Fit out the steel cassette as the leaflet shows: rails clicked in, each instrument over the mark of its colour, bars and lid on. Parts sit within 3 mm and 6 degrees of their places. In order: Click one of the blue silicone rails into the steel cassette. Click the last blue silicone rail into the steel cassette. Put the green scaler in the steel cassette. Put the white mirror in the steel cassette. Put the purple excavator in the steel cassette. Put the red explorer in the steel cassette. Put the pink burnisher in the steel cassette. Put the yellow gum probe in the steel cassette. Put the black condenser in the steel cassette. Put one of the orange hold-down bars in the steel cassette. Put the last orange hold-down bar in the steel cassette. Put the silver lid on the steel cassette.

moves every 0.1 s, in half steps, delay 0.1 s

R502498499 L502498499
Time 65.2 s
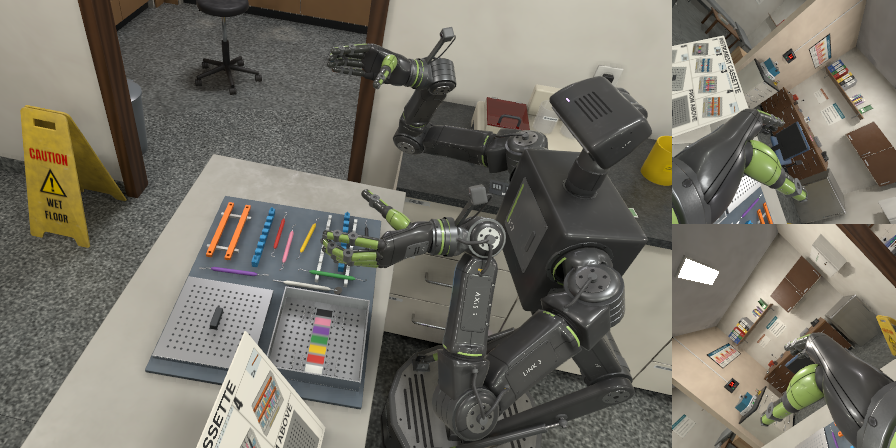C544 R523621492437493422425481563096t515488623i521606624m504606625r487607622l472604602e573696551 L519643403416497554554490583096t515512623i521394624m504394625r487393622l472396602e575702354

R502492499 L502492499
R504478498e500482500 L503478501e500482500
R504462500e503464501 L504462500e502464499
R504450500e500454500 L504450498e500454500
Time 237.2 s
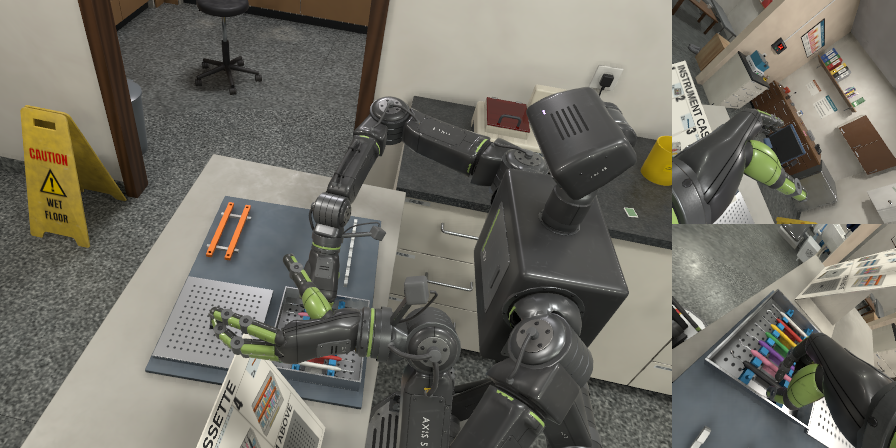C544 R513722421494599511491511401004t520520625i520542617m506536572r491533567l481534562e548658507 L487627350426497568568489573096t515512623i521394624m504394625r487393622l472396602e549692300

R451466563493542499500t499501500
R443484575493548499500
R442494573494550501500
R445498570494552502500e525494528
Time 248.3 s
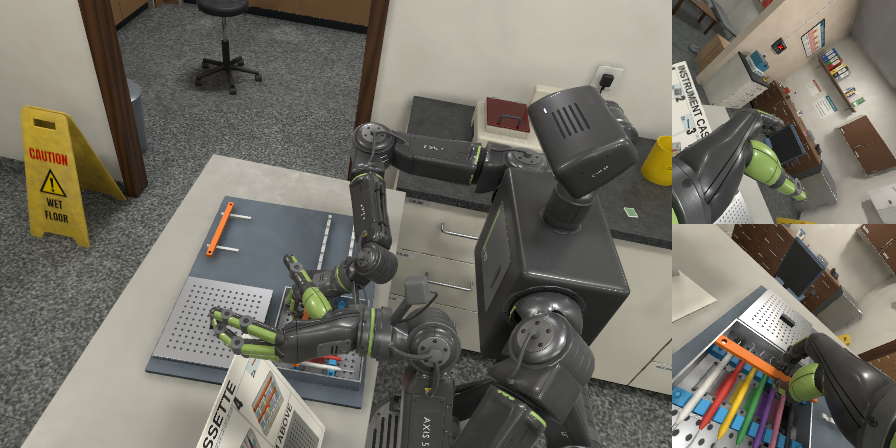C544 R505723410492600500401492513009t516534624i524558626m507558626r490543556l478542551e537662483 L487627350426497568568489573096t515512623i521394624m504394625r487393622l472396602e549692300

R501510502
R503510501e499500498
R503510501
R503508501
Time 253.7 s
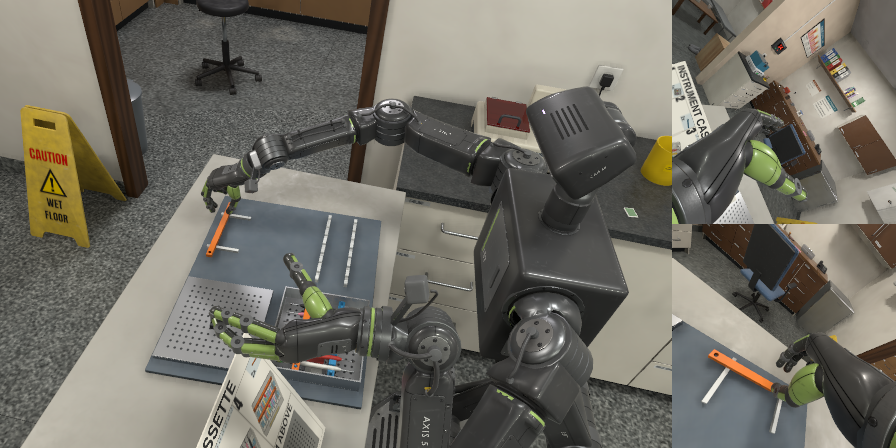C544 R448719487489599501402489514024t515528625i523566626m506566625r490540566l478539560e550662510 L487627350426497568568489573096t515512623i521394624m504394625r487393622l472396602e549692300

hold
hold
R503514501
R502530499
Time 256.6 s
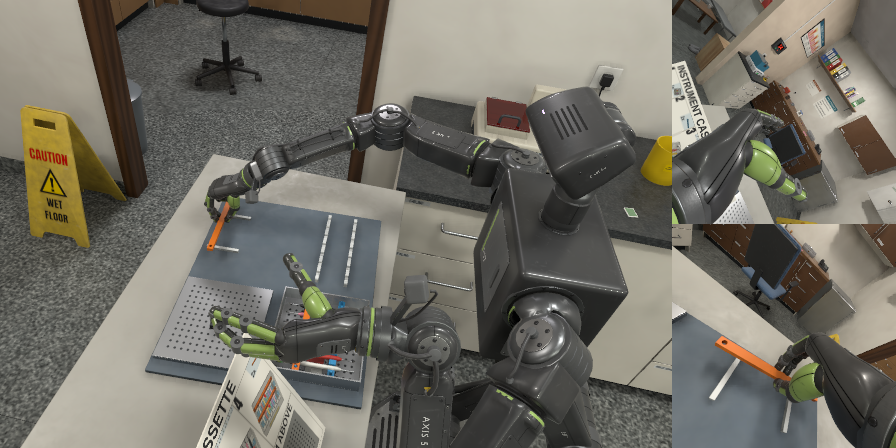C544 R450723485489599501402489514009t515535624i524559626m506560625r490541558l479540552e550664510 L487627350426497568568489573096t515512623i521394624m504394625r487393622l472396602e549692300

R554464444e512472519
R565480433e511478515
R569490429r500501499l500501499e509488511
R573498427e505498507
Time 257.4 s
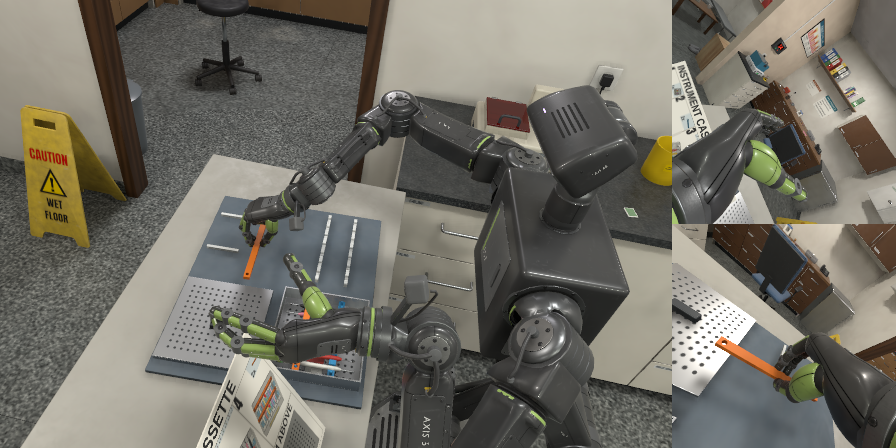C544 R476718457488599501402488514009t515535624i524559626m506560625r490542556l478542551e553659514 L487627350426497568568489573096t515512623i521394624m504394625r487393622l472396602e549692300

R570498426e481500476
R571498428e476504469
R569498429e475502463
R570500426e471504458
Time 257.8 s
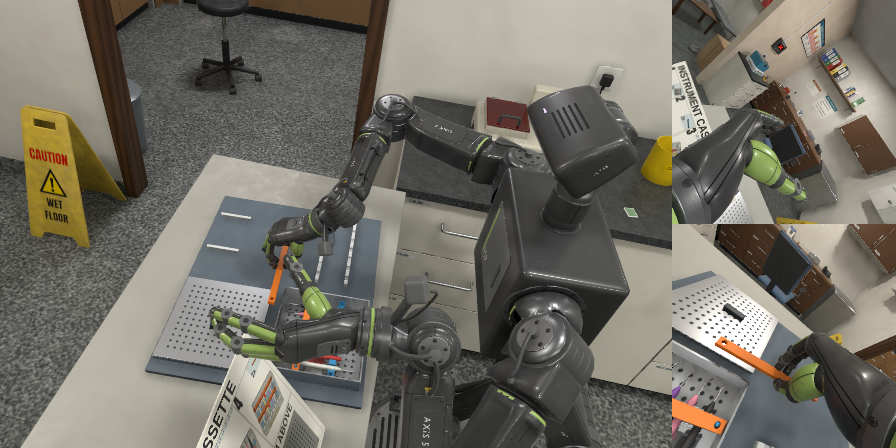C544 R493718439488599501402488514009t515535624i524559626m506560625r490542556l478542551e548659507 L487627350426497568568489573096t515512623i521394624m504394625r487393622l472396602e549692300

R569500429e470504450
R567496429
R566498432
R561500439
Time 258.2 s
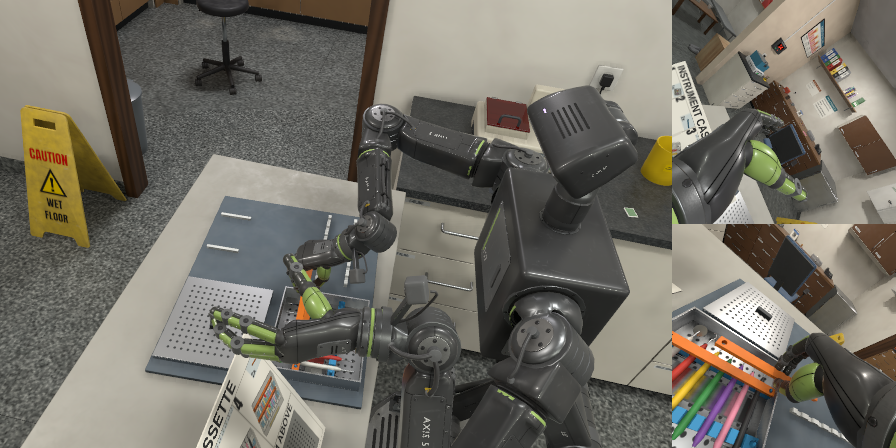C544 R508718423489599501402488514009t515535624i524559626m506560625r490542556l478542551e541661495 L487627350426497568568489573096t515512623i521394624m504394625r487393622l472396602e549692300

R555502446e477510442
R549504452e481504445
R542508460
R534510468
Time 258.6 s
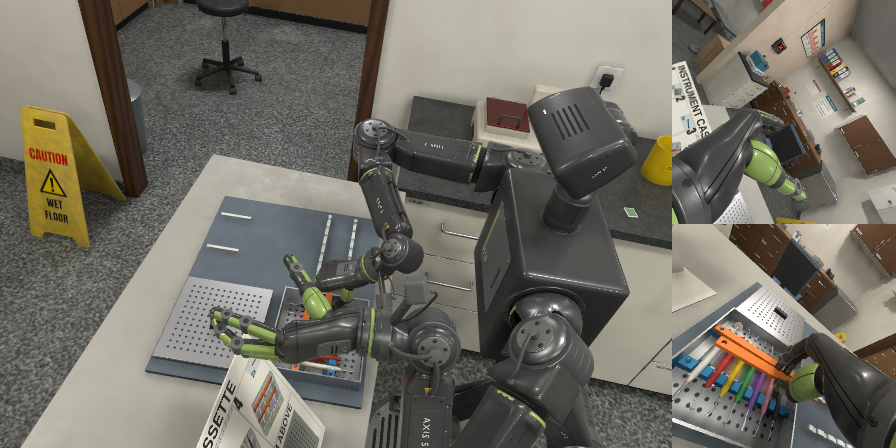C544 R517719413489599501402489514009t515535624i524559626m506560625r490542556l478542551e538662486 L487627350426497568568489573096t515512623i521394624m504394625r487393622l472396602e549692300

R526514475
R519512483
R513508490
R507504497
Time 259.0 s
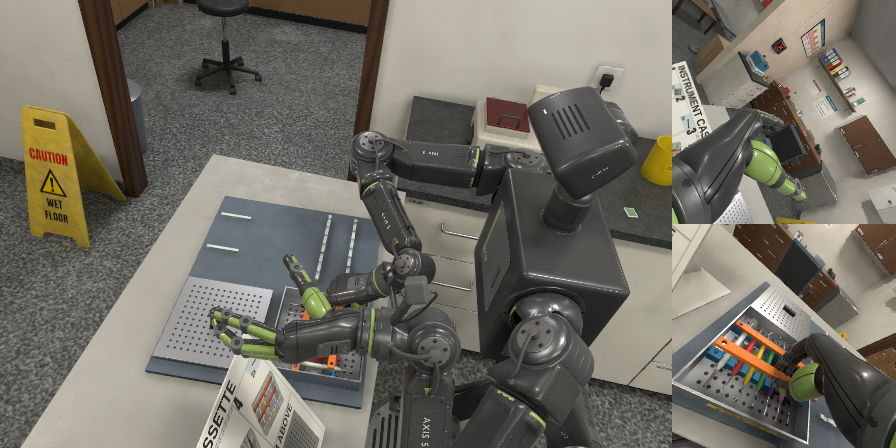C544 R523722407489599501402489514009t515535624i524559626m506560625r490542556l478542551e536665478 L487627350426497568568489573096t515512623i521394624m504394625r487393622l472396602e549692300

hold
R503498501
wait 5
R503500501499502498500
R503506501499504494500
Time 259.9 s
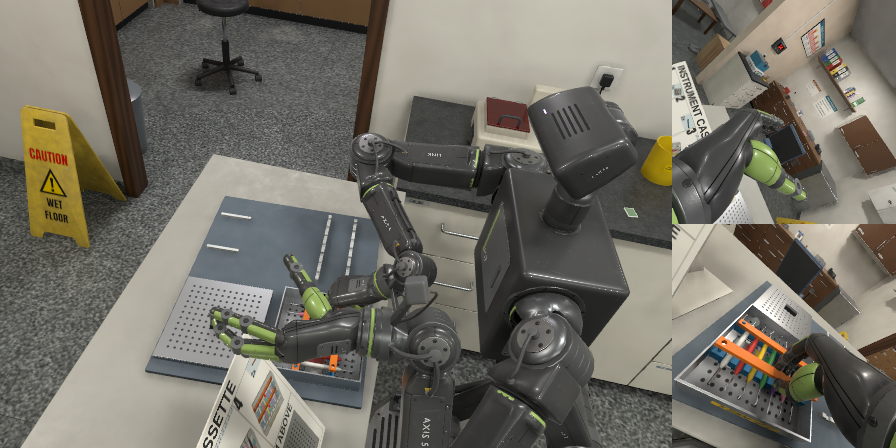C544 R523723407489599501402489514009t515535624i524559626m506560625r490542556l478542551e536666478 L487627350426497568568489573096t515512623i521394624m504394625r487393622l472396602e549692300

R502508499498504490500
R500508500
R501510502
R503510503
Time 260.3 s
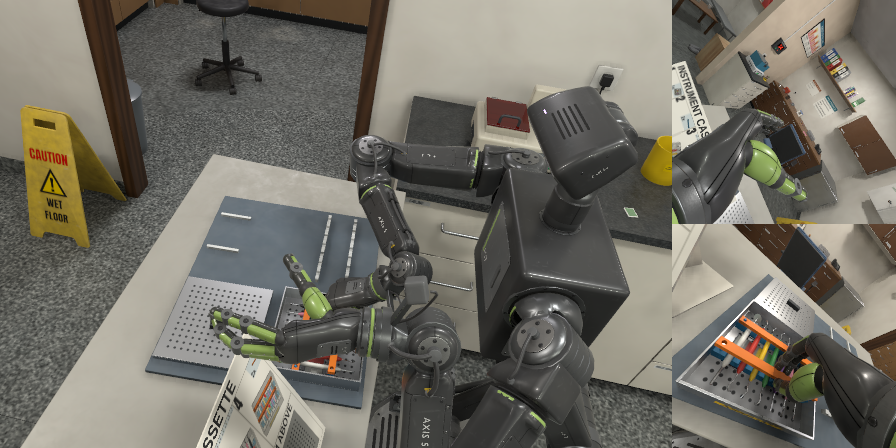C544 R523724407494600500401494516009t515535624i524559626m506560625r490542556l478542551e536667478 L487627350426497568568489573096t515512623i521394624m504394625r487393622l472396602e549692300

R503510503
R503510501
R503508501
hold
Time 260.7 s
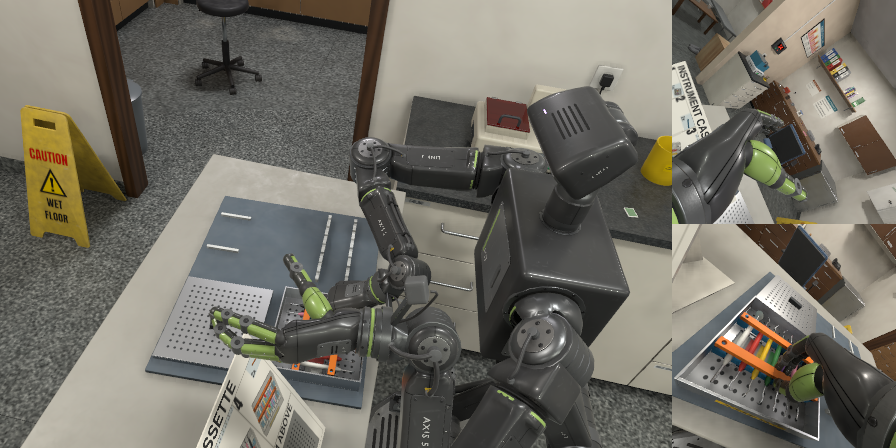C544 R523727407494600500401494516009t515535624i524559626m506560625r490542556l478542551e536669478 L487627350426497568568489573096t515512623i521394624m504394625r487393622l472396602e549692300

hold
hold
Rt502509497i499494498m500496498
R501496502t500501500i500499500m500499500
R501494502t500498500i500502500m500502500
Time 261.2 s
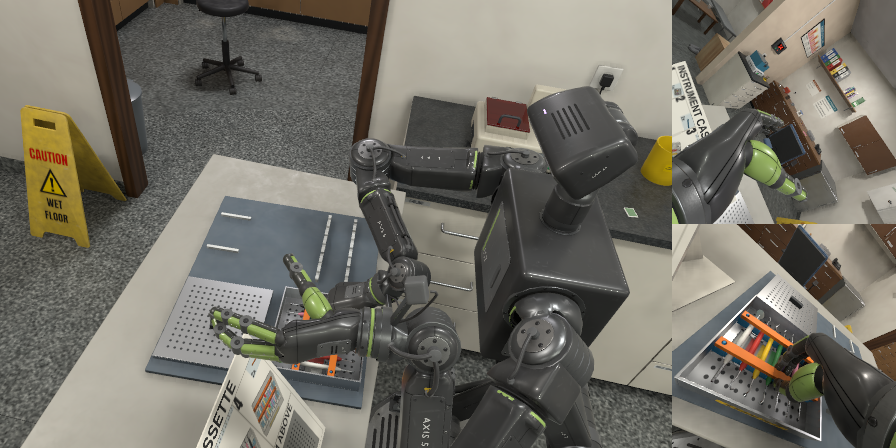C544 R523728407494600500401494516010t515534625i524559626m506560625r490542556l478542551e536669478 L487627350426497568568489573096t515512623i521394624m504394625r487393622l472396602e549692300

R503490501t500497500i500504500m500504500
R503478501t500494500i500508500m500508500r500499502l500499501
R501466502t500494500i500506500m500505500r500499504l500498504
R491456504t500496500l501497504e498466505
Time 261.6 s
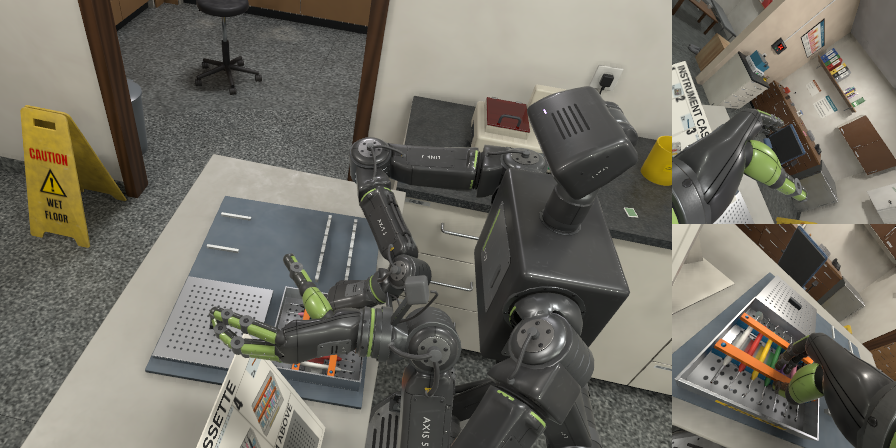C544 R523724407494600500401494516021t515529625i524565626m506566625r490541557l478541552e536667478 L487627350426497568568489573096t515512623i521394624m504394625r487393622l472396602e549692300

R474452505r500499506l501499505e500466509
R442464508e502472514
R415480511r500500504l500500503
R403490512500498500500r500500502
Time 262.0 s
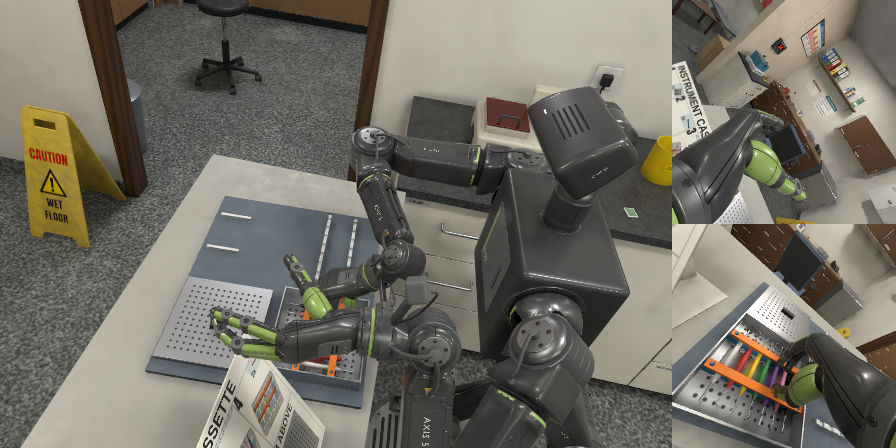C544 R513717408494600501401494516025t515527625i524567626m506567625r490540564l479540557e536661481 L487627350426497568568489573096t515512623i521394624m504394625r487393622l472396602e549692300

R401496513i500499500r500500502l500500502
R401500513t500501500e500498500
R400502511e498498490
R400502511499498503500e495502483
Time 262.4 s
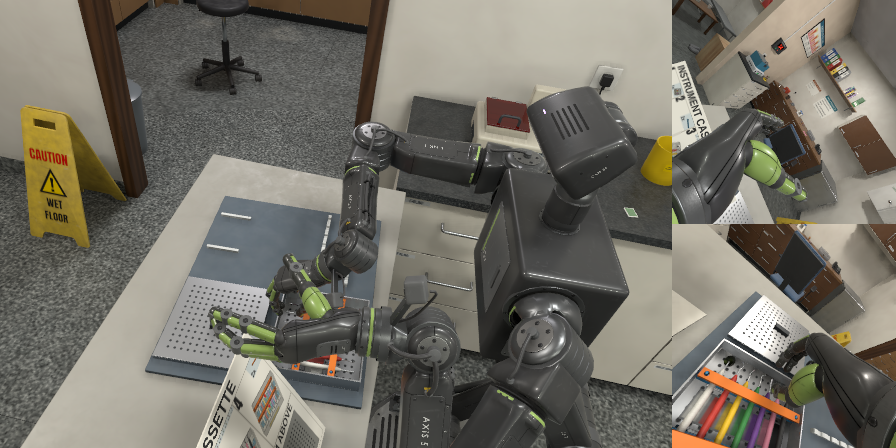C544 R491716410495600501401495515024t515527625i524566626m506567625r490540566l478539559e536661481 L487627350426497568568489573096t515512623i521394624m504394625r487393622l472396602e549692300

R404502511
R411500510
R419500509
R431502508501498502500
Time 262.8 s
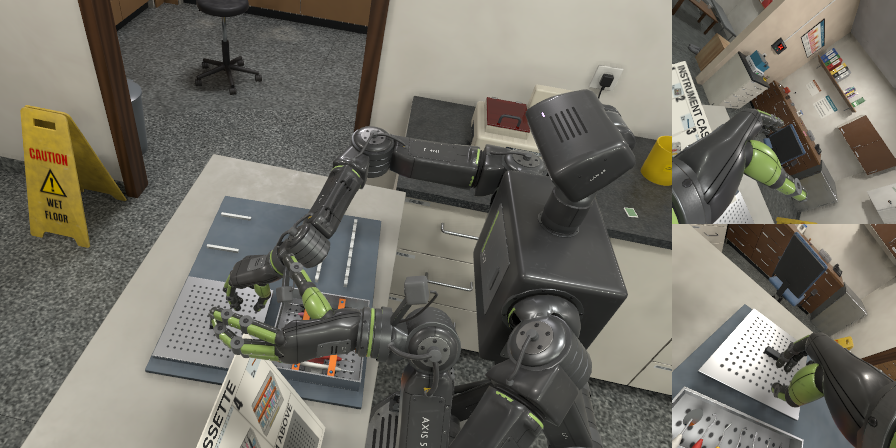C544 R470716412495600501401495514023t515528625i524566626m506567625r490540566l478539560e535663475 L487627350426497568568489573096t515512623i521394624m504394625r487393622l472396602e548692300

R444500507
R461500506e497500473
R476502504
R488498503
